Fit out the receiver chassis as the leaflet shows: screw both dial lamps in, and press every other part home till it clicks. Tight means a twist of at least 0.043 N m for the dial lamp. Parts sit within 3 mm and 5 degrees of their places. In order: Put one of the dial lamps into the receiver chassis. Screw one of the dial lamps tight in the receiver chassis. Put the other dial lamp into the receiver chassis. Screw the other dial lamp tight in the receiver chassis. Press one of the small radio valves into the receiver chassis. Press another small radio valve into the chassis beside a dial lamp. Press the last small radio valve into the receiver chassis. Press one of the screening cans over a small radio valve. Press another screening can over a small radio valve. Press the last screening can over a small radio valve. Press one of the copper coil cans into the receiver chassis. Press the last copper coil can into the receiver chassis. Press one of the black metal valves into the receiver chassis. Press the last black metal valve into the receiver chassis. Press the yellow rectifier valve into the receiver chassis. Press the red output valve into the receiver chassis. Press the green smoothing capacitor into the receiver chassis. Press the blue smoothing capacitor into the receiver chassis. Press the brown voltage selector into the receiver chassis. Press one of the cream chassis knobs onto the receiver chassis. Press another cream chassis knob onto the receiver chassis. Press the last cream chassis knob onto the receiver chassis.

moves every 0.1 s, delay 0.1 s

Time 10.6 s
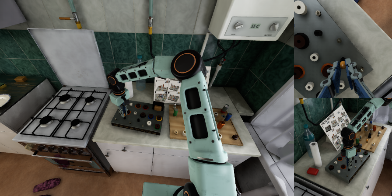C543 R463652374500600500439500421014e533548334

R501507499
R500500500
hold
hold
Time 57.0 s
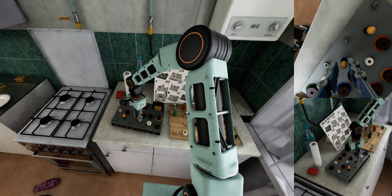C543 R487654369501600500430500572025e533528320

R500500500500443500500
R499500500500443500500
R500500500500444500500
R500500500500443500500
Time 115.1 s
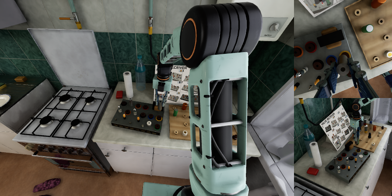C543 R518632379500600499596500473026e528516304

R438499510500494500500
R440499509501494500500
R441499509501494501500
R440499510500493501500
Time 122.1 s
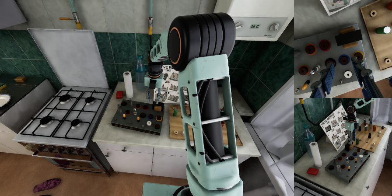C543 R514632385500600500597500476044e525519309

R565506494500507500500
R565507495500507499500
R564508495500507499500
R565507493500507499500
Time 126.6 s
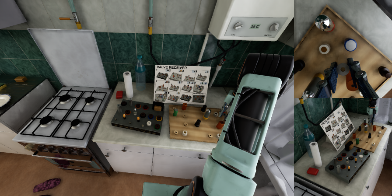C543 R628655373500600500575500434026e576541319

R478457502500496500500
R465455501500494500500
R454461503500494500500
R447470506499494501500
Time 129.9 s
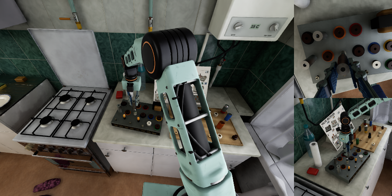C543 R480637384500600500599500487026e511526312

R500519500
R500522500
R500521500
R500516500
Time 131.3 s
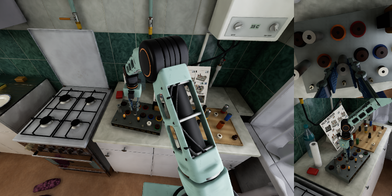C543 R480649384500600500599500487026e509531316

R500504500
R500503500
R500503500
R500504500
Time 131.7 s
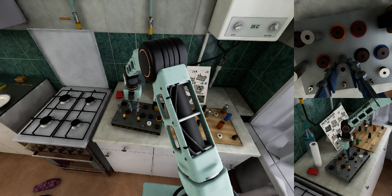C543 R480651384500600500599500487026e509532317

R500504500
R500504500
R500504500
R501504500
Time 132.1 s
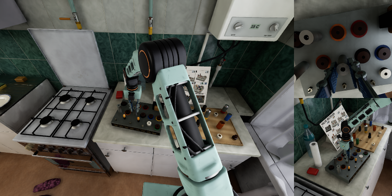C543 R480652384500600500599500487026e509533318

R501504500
R501505500
R501506500
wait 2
R501505500499501499500
hold
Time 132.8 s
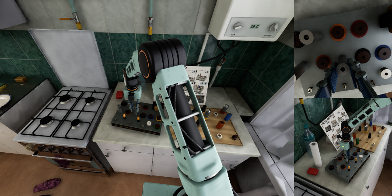C543 R480652384500600500599500486026e508533318

R500501501500499500500
hold
hold
hold
hold
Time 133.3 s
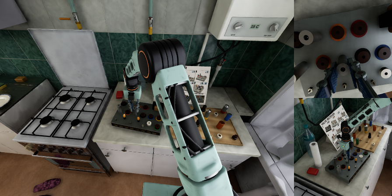C543 R480652384500600500599500486026e508533318

R500501501500499500514
R500501501500499500511
hold
hold
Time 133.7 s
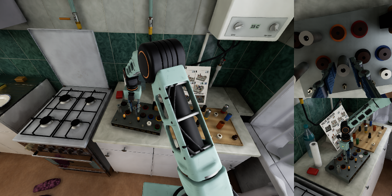C544 R480653384500600500599500487037e508533318

hold
hold
R499487499
R500474499
R502463500
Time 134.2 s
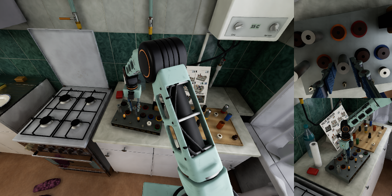C544 R479649384500600500599500487037e509532317

R508460501500501500512
R526464505
R543473509500500500500
R554486511
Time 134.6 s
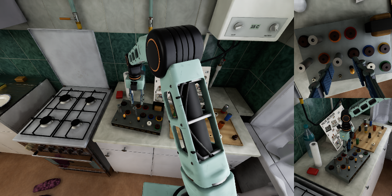C543 R487633386500600500599500486049e514525312

R556497511
R555504511
R554506511
R554507511
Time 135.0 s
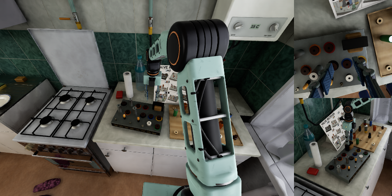C543 R514632391500600500599500486049e526523313

R554508512500500500500
R555510511
R555512509
R556512510
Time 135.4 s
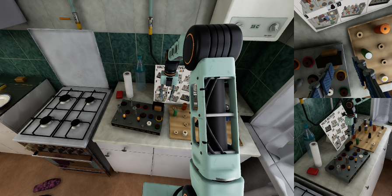C543 R535636395499600500599501487049e534525316

R555512511
R554513512
R552515512
R541518509
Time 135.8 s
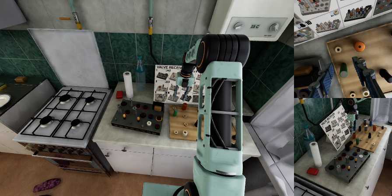C543 R562642401499600500599501486049e547533323

R530521505
R517518503
R508513502
R502507500
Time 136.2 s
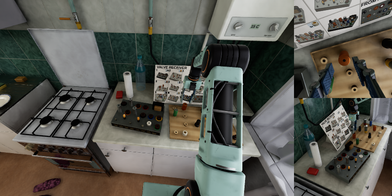C543 R571649402499600500599501486049e552538326

hold
hold
hold
R500509500
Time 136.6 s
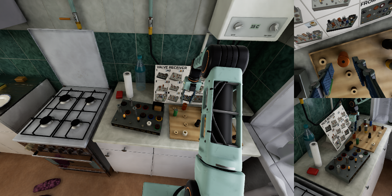C543 R571650402500600500599500486049e552539327

R500518500
R500522500
R500520500
R500515499
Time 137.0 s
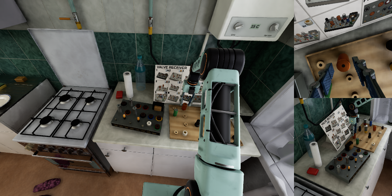C543 R571659402500600500599500486049e553543329

R500509500
R500503500
hold
hold
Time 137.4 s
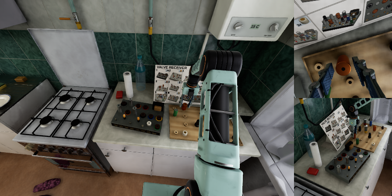C543 R571661402500600500599500486049e553544330

R500500500500500500460
R500500500500500500460
R500500500500500500460
R500500500500500500462
hold
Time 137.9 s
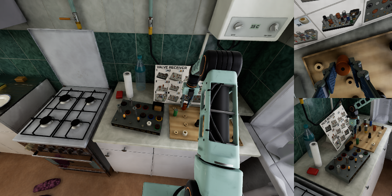C543 R571661402500600500599500486032e553544330

hold
hold
hold
R500490499
R499480499
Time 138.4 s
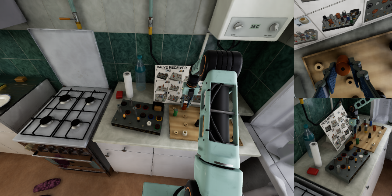C543 R571661402500600500599500486031e553544330

R492471499500498500500
R482467498500496500500
R467466496500493500500
R455468494499492500500
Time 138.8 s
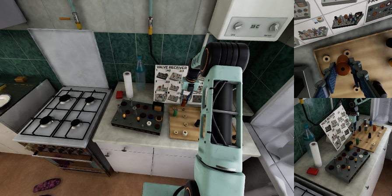C543 R563646401500600501600500493031e548534324

R447471492499491500500
R442474492499491500500
R440477491499491500500
R438479491500491500500
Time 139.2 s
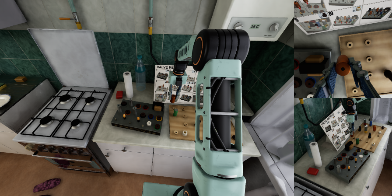C543 R539634397500600500600500506031e538526318

R439480492500491501500
R440480491499491501500
R440482492499491500500
R438486493500491500500
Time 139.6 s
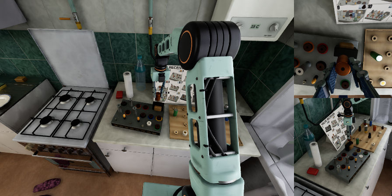C543 R512626393500600500598500520031e528523313

R436492492500491500500
R438499492500491501500
R439508493500491501500
R440517493500492501500
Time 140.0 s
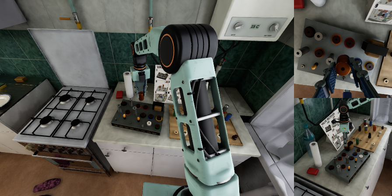C543 R485625390500600500594500533031e517526314

R449530494500491500500
R462538496501491500500
R477539498501491501500
R487533498500491501500
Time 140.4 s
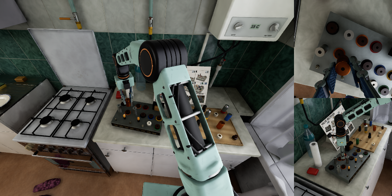C543 R467640388501600500589500545031e508534319

R494524499500493501500
R498515500500495501500
R500508499
hold
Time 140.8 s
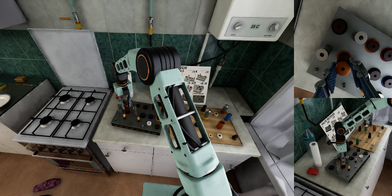C543 R465648388499600499585501552031e507538322

hold
hold
R501500500
R502502500
R502504499
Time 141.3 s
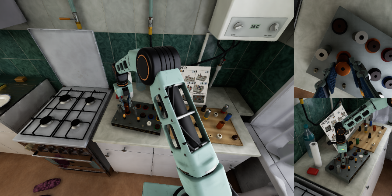C543 R465648388499600500585501552031e507538321

R501505499
R500505500
R500506500
R500505500
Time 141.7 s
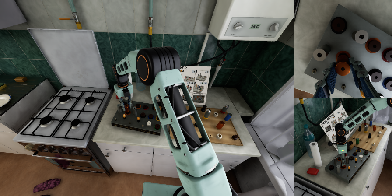C543 R466650387499600499585501552031e507538322

R500505500
R500505500
R500506500
R500507500
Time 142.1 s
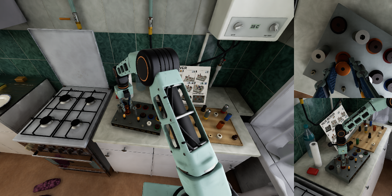C543 R466652388499600500585501552031e507539323

R500509500
R500511500
R500501501
hold
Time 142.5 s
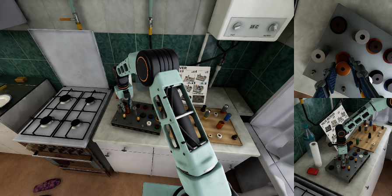C543 R466652388499600500585501552031e506539323

hold
hold
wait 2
R500501500501500500514
R500501500501500500511
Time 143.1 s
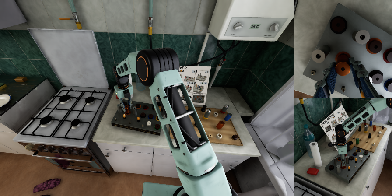C543 R466652388499600499585501552031e507539323

hold
hold
hold
hold
R500488500
